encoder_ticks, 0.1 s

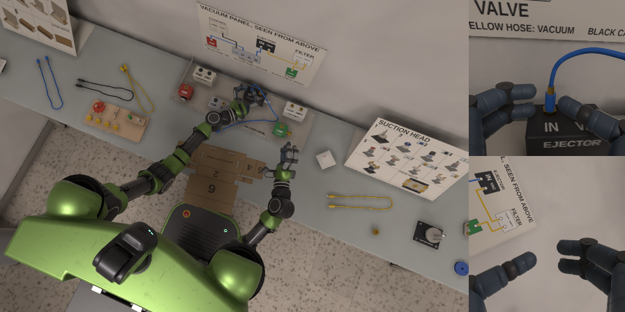R joints 20 -17 135 52 -52 -35, 535 -249 324, 84 16 51, -46 -30 84, 21, tips 0 -20 129, 12 19 130, -12 19 130. L joints -16 21 64 90 -29 -2, 785 -5 87, 99 -8 -7, -8 -100 -5, 23, tips 0 20 130, 12 -19 130, -12 -19 131. Torso joints 639. Base. Camera 173 -177 1438, 21 8 -97, 39 -92 0
2276,1852,3581,2636,1461,1655,21,0,-20,129,12,19,130,-12,19,130,1869,2285,2772,3072,1720,2024,23,0,20,130,12,-19,130,-12,-19,131,639,0,0,2048

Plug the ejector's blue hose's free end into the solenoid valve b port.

2276,1852,3581,2637,1462,1655,22,0,-20,130,12,18,130,-12,18,130,1856,2193,2953,2912,1723,2206,23,0,21,129,12,-19,130,-12,-20,130,639,0,0,2048
